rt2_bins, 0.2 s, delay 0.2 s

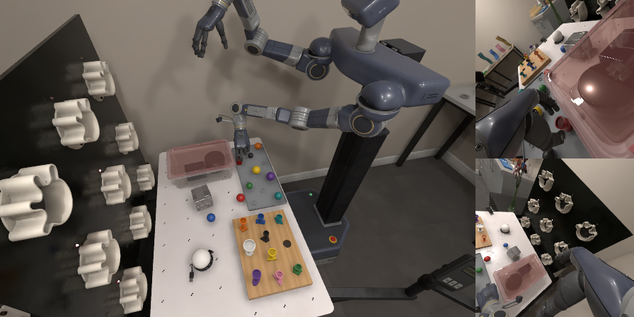R 552 -152 571, 0 0 -100, 85 52 0, 96, tips 15 -12 123, 21 106 124, 4 106 125, -13 107 122, -28 104 102. L 481 -86 66, 0 0 -100, -9 -100 0, 38, tips 14 -21 124, 24 -74 126, 6 -74 125, -10 -40 66, -21 -39 60. Base. Camera 605 750 881, -10 -70 -70, -99 17 -3

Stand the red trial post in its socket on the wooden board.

0 128 128 128 128 128 128 0 128 128 128 128 128 128 128 128 128 128 128 128 128 128 128 128 128 126 128 128 128 153 128 128 128 128 128 128 128 128 128 128 128 128 128 128 128 128 128 128
